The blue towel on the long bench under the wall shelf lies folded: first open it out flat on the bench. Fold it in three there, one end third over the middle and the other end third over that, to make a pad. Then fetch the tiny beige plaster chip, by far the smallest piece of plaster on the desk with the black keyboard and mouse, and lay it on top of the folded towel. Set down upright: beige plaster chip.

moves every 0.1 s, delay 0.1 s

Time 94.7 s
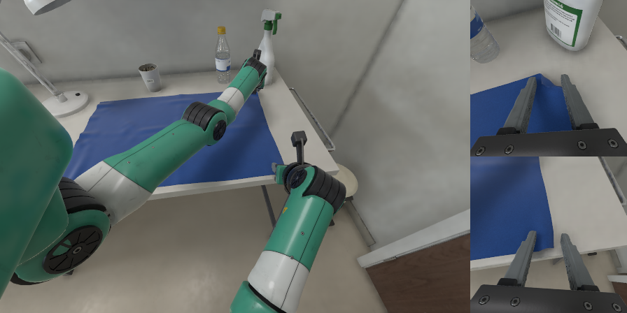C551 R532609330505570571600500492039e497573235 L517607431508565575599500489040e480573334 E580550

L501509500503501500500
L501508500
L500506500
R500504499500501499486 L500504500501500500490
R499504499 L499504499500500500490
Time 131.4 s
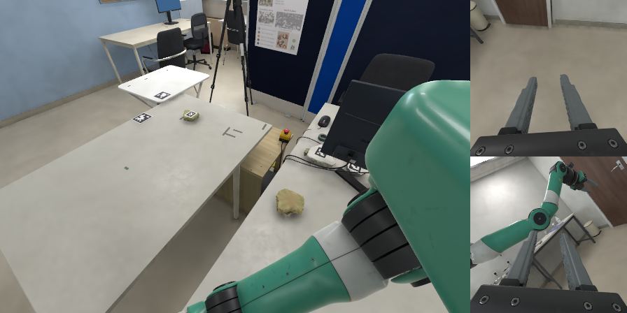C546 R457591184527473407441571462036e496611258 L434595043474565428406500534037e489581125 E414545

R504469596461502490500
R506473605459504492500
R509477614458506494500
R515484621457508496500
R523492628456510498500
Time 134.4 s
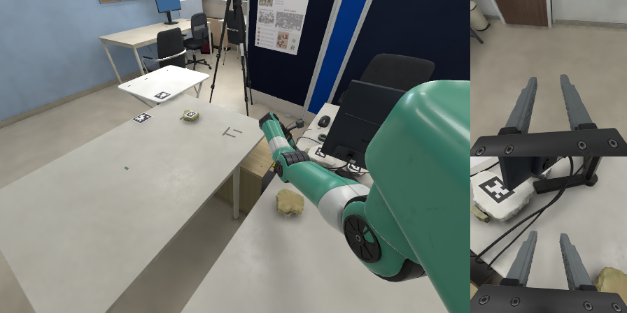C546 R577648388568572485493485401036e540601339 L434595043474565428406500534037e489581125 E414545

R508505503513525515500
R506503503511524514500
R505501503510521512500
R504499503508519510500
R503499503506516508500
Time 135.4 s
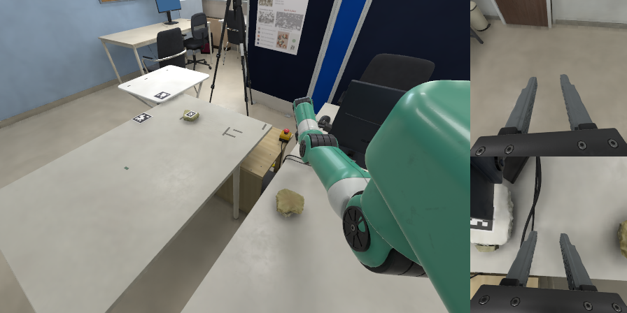C546 R581650390529593478441500419036e557590345 L434595043474564428406500534037e489581125 E414545

hold
hold
hold
hold
B498492502
B494479506
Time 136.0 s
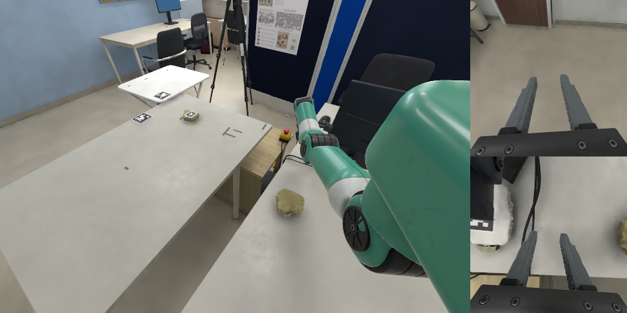C546 R581650390529593479440500420036e557590345 L434595043474564428406500534037e489581125 E414545

B489463510
B486452513
B484445515
R500500500 B484444515
B486448514
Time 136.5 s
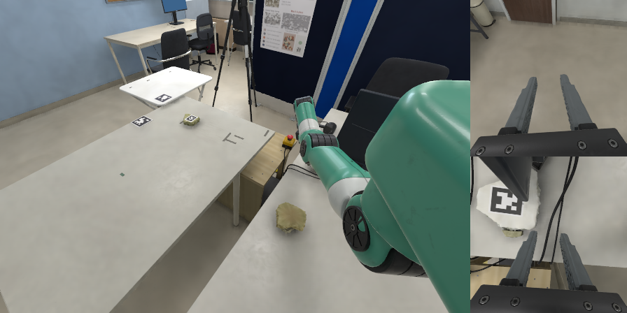C546 R581650390529593479440500420036e557590345 L434595043474565428406500534037e489581125 E414545

B488457512
B491470508
B496485504
hold
hold
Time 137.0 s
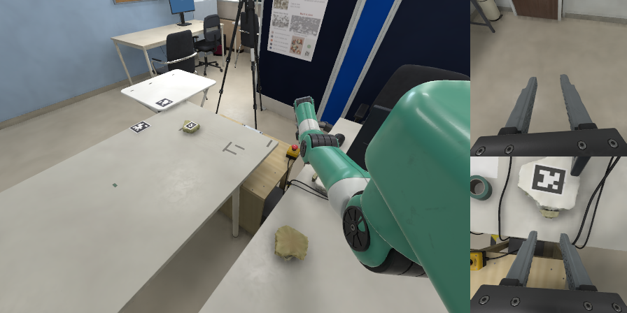C545 R581649391529593479440500420036e557590344 L434595043474565428406500534037e489581124 E414545

hold
hold
hold
hold
hold
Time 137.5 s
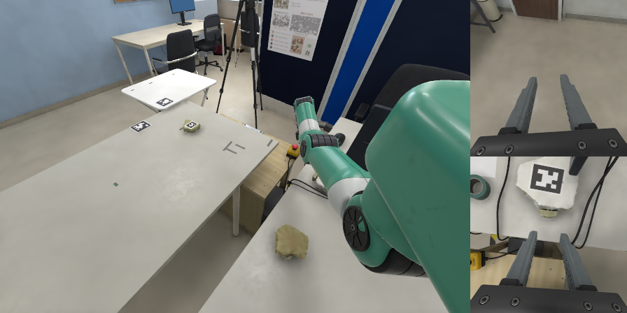C546 R581650390529593479440500420036e557590345 L434595043474564428406500534037e489581125 E414545

hold
R507506497500500500525
R514514492
R521525488500501500500
R524532486500502500500
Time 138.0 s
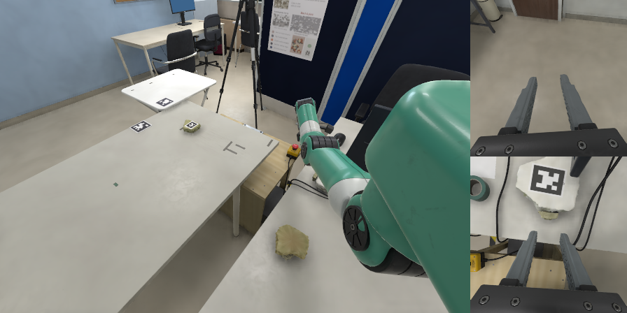C546 R583652389529593479440500420037e559592344 L434595043474564428406500534037e489581125 E414545

R521537487
R515537490
R509531494
R505523497
R502513499
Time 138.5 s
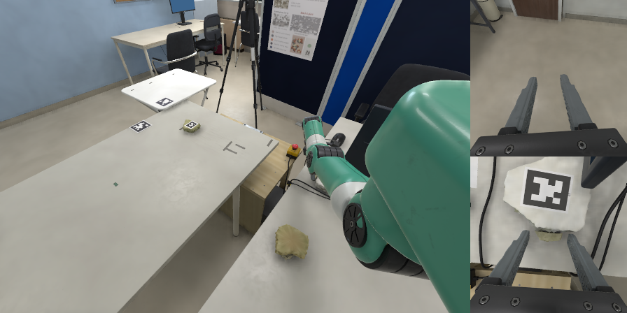C546 R592668384528593478439500421061e563598340 L434595043474564428406500534037e489581125 E414545

hold
hold
R500500501500500500495
hold
R500500500500500500495
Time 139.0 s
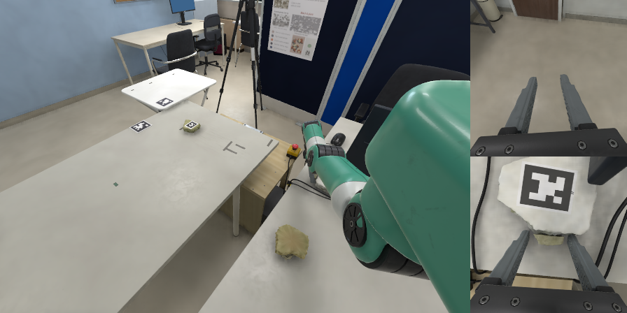C546 R592671383528593478439500421057e563597341 L434595043474564428406500534037e489581125 E414545

hold
R500500500500500500495
R500500500
R500500500500500500495
R500500500
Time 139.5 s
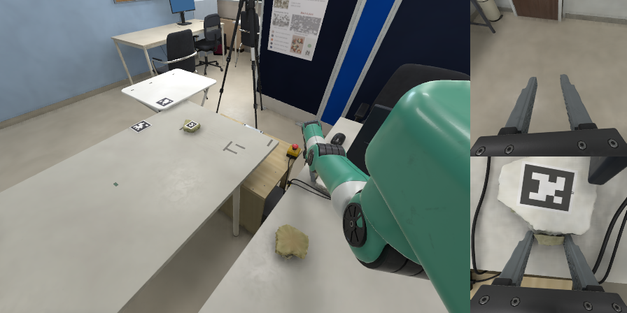C546 R592671383528593478439500421047e563596341 L434595043474564428406500534037e489581125 E414545

R500500500500500500495
hold
R500500500500500500495
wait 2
R498495502
R496489503
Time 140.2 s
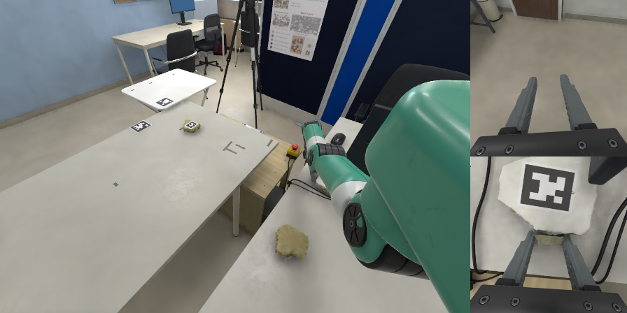C546 R592671383528593478439500421042e563597341 L434595043474564428406500534037e489581125 E414545

R493480505
R492474505
R491469506
R492467507
R492469506
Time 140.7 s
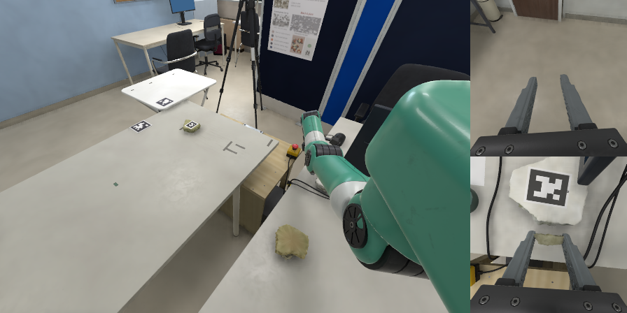C546 R589660386528593478439500421042e562597341 L434595043474564428406500534037e489581125 E414545

R494474505
R496484502
R498493501
hold
hold
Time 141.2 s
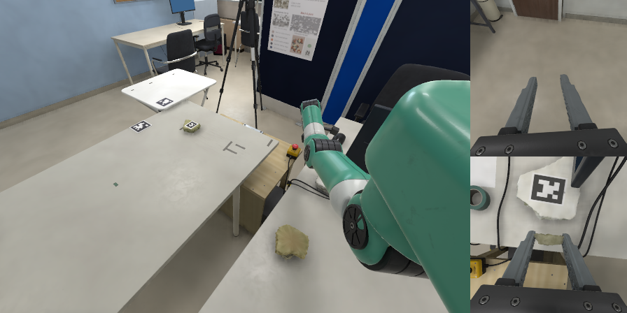C546 R587651388528593478439500421042e560593343 L434595043474564428406500534037e489581125 E414545

R500500500
R500496500e500497499 L500496500e500496500
R500489500e500490499 L500488500e500488500
R500480500e500482499 L500479500e500480500
R500473500e500478500 L500473500e499474499
R500473500e500478500 L500474500e500475500
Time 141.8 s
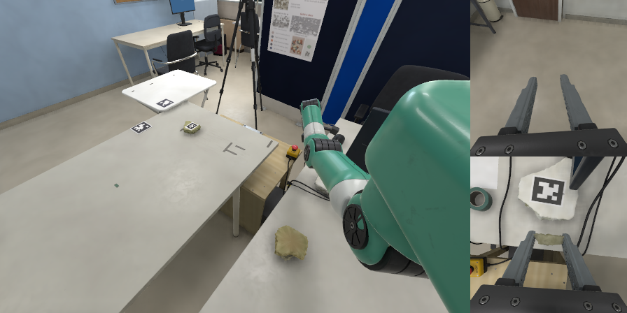C546 R587651388528593478439500421042e560593343 L434594043474564428406500534037e489580125 E414545

R500476500e500478500 L500476500e500477500
R500478500e500478500 L500479500e500478500
R500479500e500478500 L500479500e500478500
R500478500e500478499 L500478500e500478500
R500478500e500478499 L500477500e500477500
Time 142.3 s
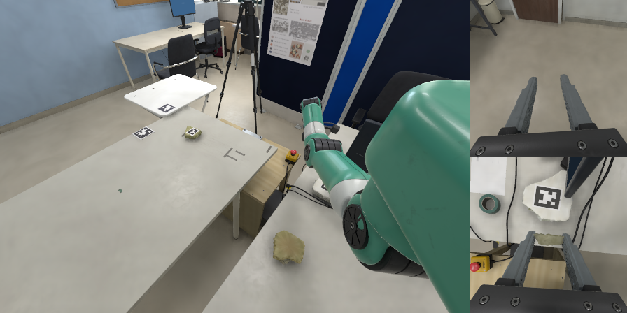C546 R587649388528593478439500421042e560593343 L434593043474565428406500534037e489580124 E414545

R500478500e500478499 L500478500e500478500
R500481500e500478499 L500481500e500480501
R500487500e500481499 L500488500e501485501
hold
hold
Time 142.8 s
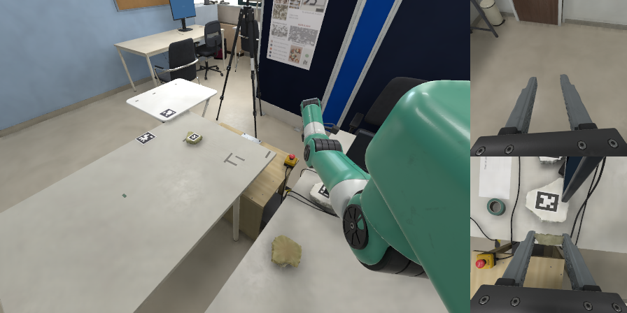C546 R587651388528593478439500421042e560593343 L434594043474565428406500534037e489580125 E414545

hold
hold
hold
hold
R500500500 B502503500
B507510500
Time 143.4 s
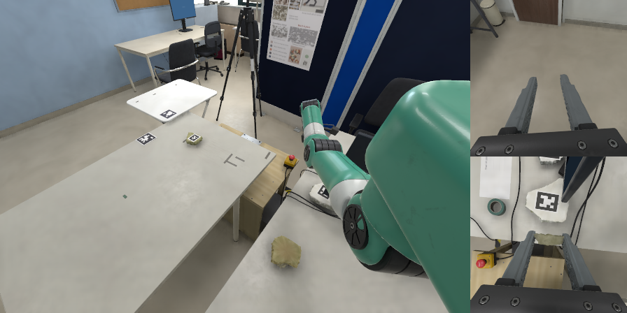C546 R587651388528593478439500421042e560593343 L434595043474565428406500534037e489581125 E414545

B514520499
B521531498
B528540498
B533547498
B536551498
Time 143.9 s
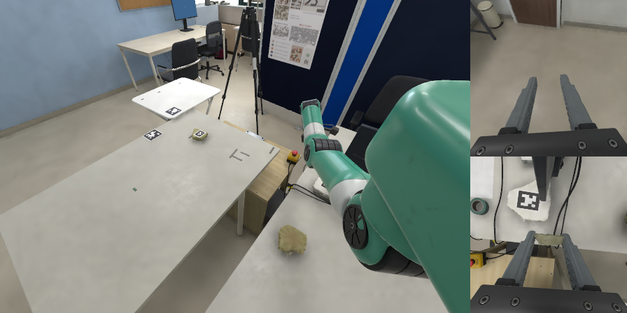C546 R587651388528593478439500421042e562593345 L434595043474564428406500534037e491581127 E414545

B537553498
B537553498
B535550498
B531546498
B525539498
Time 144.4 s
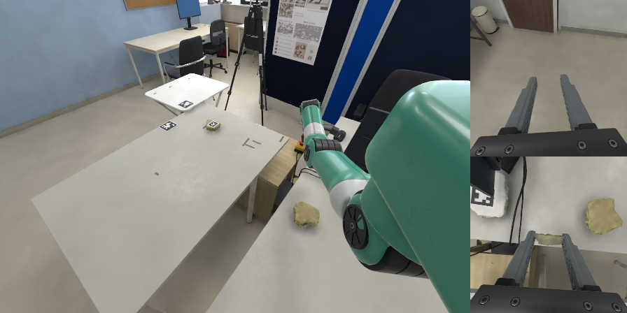C546 R586652388528593478439500421042e562593346 L434594043474564428406500534037e491581127 E414545

B519530498
B513519499
B506508500
B499503499
B495504495
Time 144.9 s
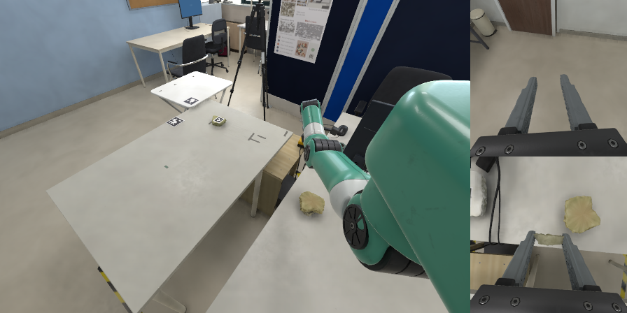C546 R586652388528593478439500421042e561593343 L434595043474564428406500534037e489581125 E414545

B493509491
B490515487
B487520483
B484524479
B482528475
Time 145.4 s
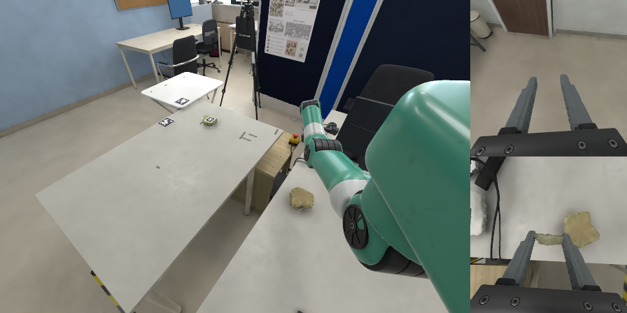C546 R587651388528593478439500421042e559593344 L434595043474564428406500534037e489581125 E414545

B479532471
B476535468
B474539465
B472543462
B470546459
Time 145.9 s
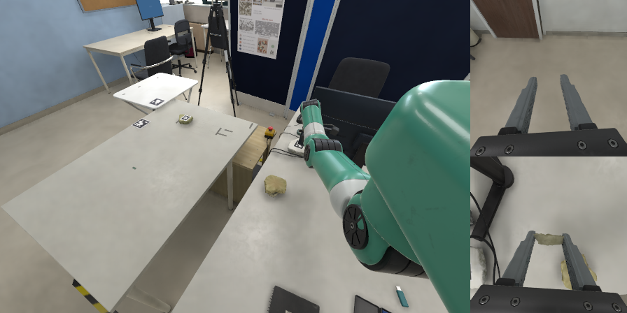C546 R587651388528593478439500421042e557593345 L434595043474565428406500534037e489581126 E414545

B468549456
B466552454
B464554452
B463557450
B462559447
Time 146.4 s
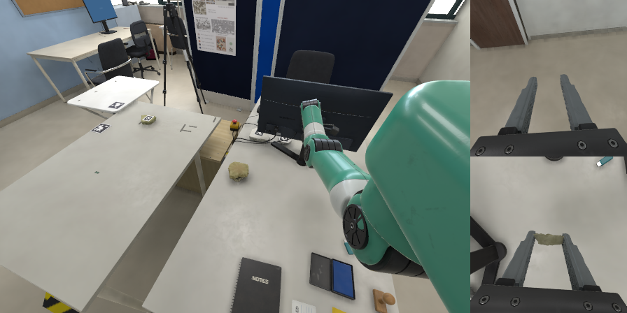C546 R587651388528593478439500421042e556593346 L434595043474564428406500534037e489581127 E414545

B461561446
B460562445
B460563444
B460564443
B459565442
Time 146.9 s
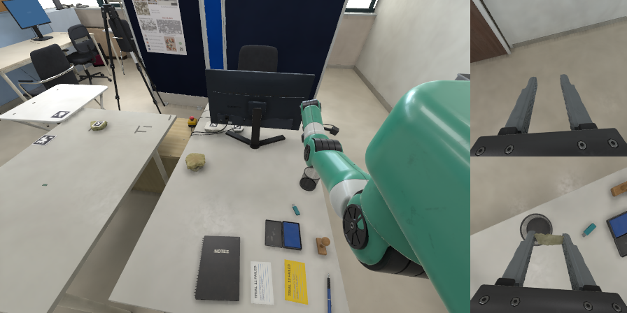C546 R587651388528593478439500421042e556593347 L434595043474565428406500534037e489581127 E414545

B458565442
B459564443
B459564444
R499500500 B460563444
B460562445
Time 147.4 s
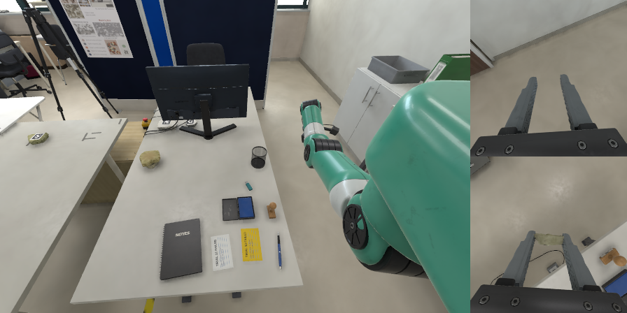C546 R586651388528593478439500421042e556593347 L434595043474565428406500534037e489581127 E414545

B461560446
B462559448
B464557449
B465554452
B466551454
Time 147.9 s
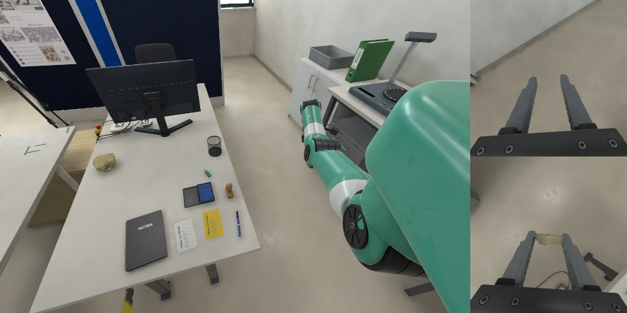C546 R587651388528593478439500421042e556593346 L434595043474564428406500534037e489581127 E414545

B468548457
B470545459
B472542462
B474539465
B477535469
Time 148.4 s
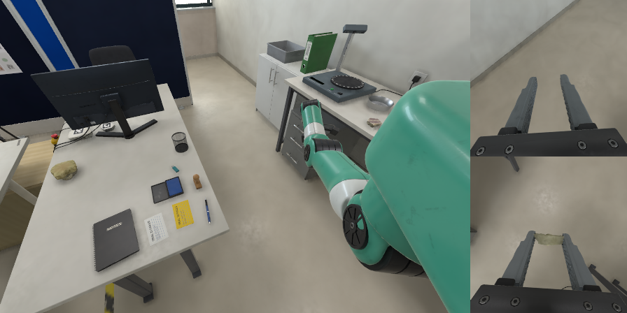C546 R587651388528593478439500421042e558593345 L434595043474564428406500534037e489581126 E414545

B479531472
B482526476
B485522480
B488518484
B490514487
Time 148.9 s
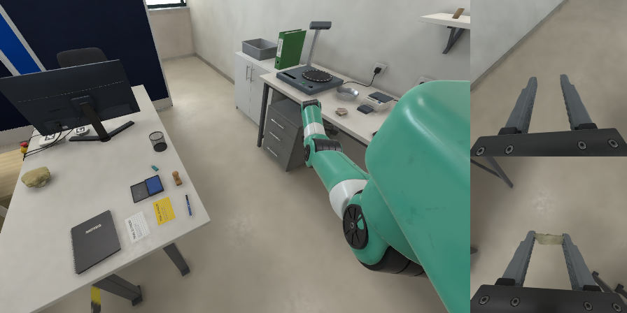C546 R587651388528593478439500421042e559593344 L434595043474564428406500534037e489581125 E414545

B493510491
B496505495
B498501497
B495497496
B488495491
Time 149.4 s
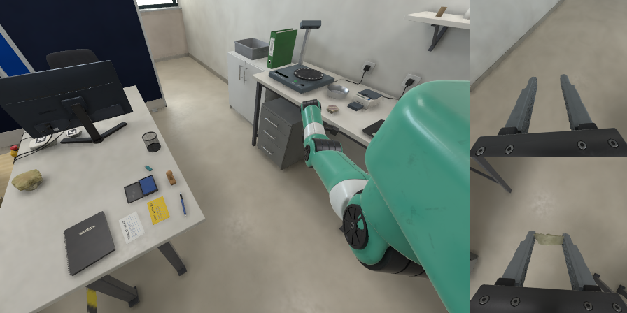C546 R587651388528593478439500421042e560593343 L434595043474564428406500534037e489581124 E414545

B481492485
B475489479
B470487474
B464485470
B458483466
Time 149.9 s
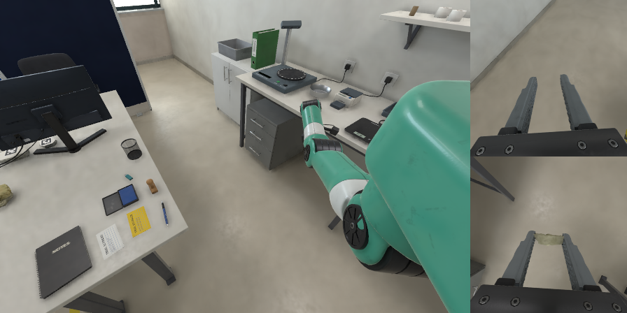C546 R587651388528593478439500421042e557593342 L434595043474565428406500534037e488581123 E414545

B453481462
B449479458
B445477454
B441476451
B437475449
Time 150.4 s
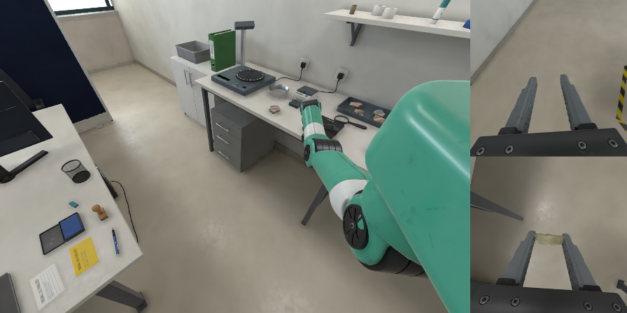C546 R587651388528593478439500421042e555593342 L434595043474565428406500534037e488581122 E414545

B435474447
B433473445
B431473443
B430473443
B430473443
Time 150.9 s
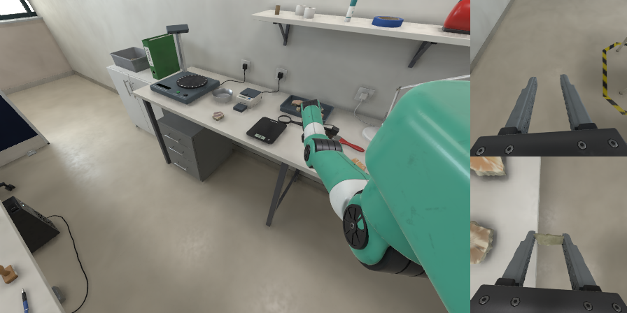C546 R587651388528593478439500421042e554593342 L434595043474565428406500534037e487581122 E414545

B431473443
B432473444
B434473445
B436474447
B438475449
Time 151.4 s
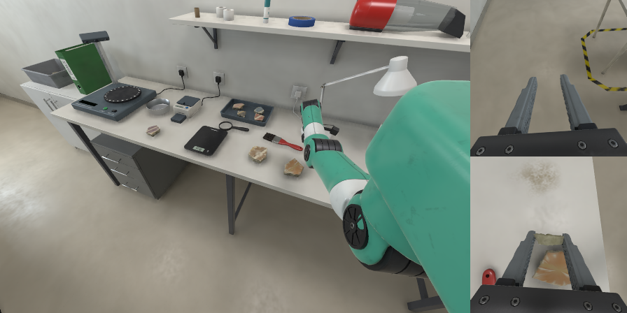C546 R587651388528593478439500421042e555593342 L434595043474565428406500534037e488581122 E414545

B442477452
B446478455
B450479459
B454481463
B460483467
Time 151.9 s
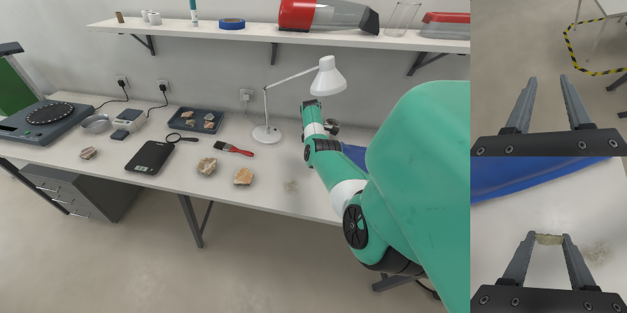C546 R587651388528593478439500421042e556593342 L434595043474565428406500534037e488581123 E414545

B466485471
B471488475
B477490481
B483493486
B490495491
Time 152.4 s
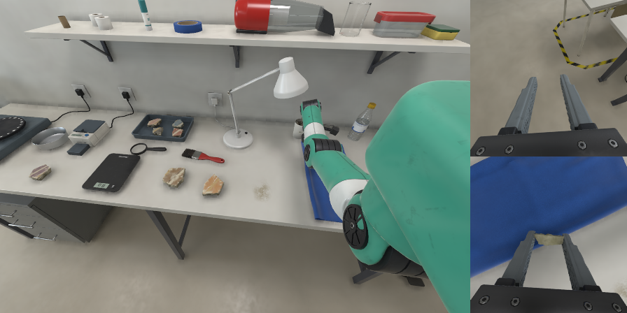C546 R587651388528593478439500421042e559593343 L434595043474565428406500534037e488581124 E414545

hold
hold
hold
hold
hold
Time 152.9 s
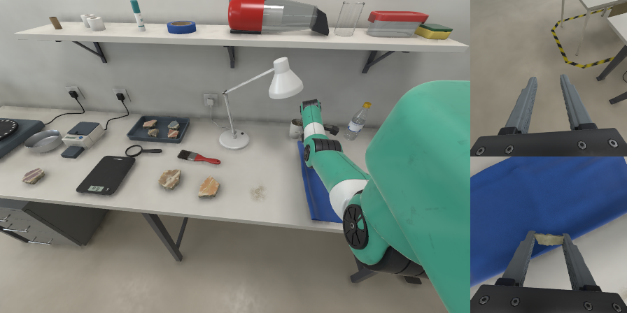C546 R587651388528593478439500421042e560593343 L434595043474564428406500534037e489581125 E414545

hold
hold
R506500497500501500500
R514501493
R522503488500502500500
R527505486500503500500
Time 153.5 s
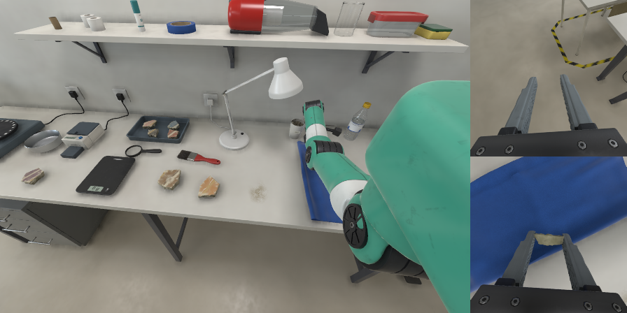C546 R590652386528593478438500422042e562595342 L434595043474564428406500534037e489581125 E414545

R531510484500505500500
R533515483500505500500
R531520484
R526523487500501499500
R518524492
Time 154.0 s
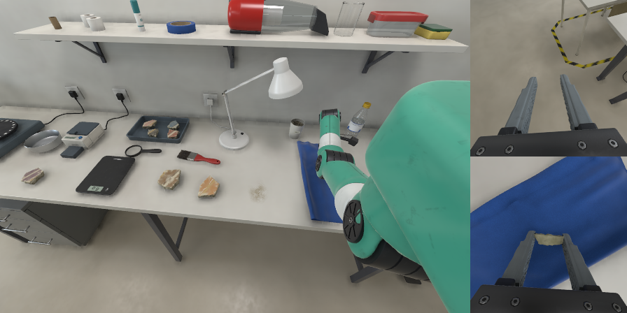C546 R604658379526594476433500425042e569600338 L434595043474564428406500534037e489581125 E414545

R510523496
R504519499
R501514500
R500508500
hold
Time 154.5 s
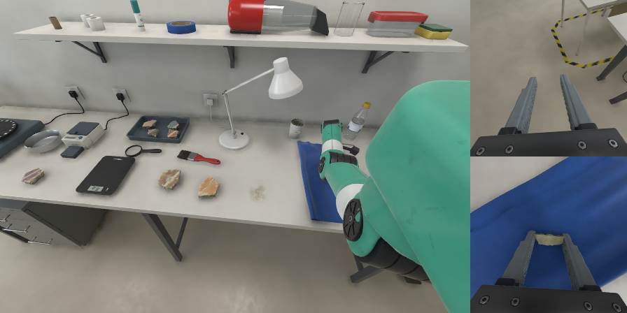C546 R608667377527593476433500425042e572601336 L434595043474564428406500534037e489581125 E414545

hold
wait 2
R500501501
hold
R500500500500500500520
R500500500
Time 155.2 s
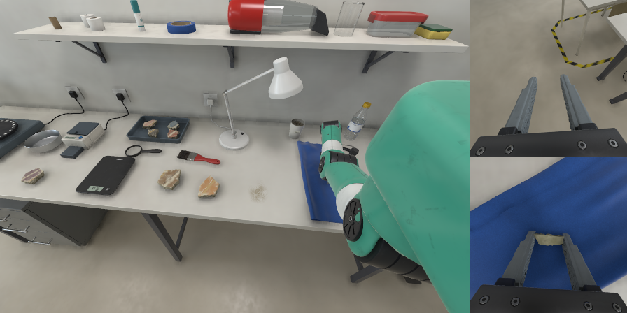C546 R607668377527593476433500425042e572601336 L434595043474564428406500534037e489581125 E414545

hold
hold
hold
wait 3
R500499500
R499492501
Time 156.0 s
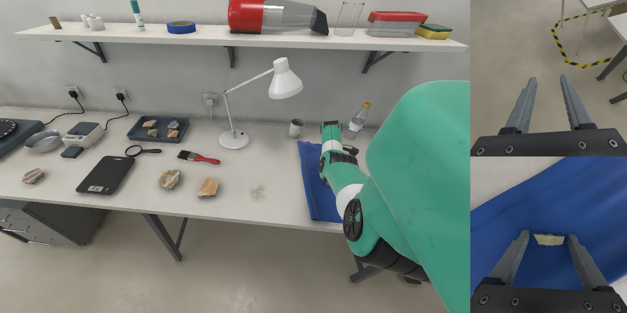C546 R608668377527593476433500425062e572601336 L434595043474564428406500534037e489581125 E414545

R497484502
R496474506
R495467510
R496462515
R497461518
